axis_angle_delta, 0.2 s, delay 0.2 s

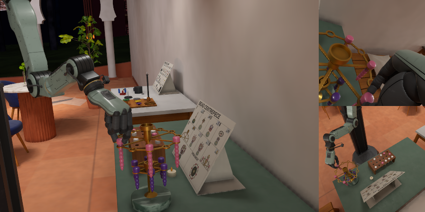R 434 -480 272, 1 -2 -100, 70 -72 2, 8, tips 20 37 148, 21 75 149, 8 54 78, -13 51 69. Camera 400 -1418 594, 17 96 -23, 98 -19 -5

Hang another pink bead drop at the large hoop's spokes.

position: 0.0 0.1 -0.7; rotation: -0.90 -0.41 -0.16 0.2; gripper: 0.0; thumb: 0.0 0.4 -0.1; index: 0.0 -0.4 -0.1; middle: 0.0 0.0 0.0; ring: 0.0 0.0 0.0
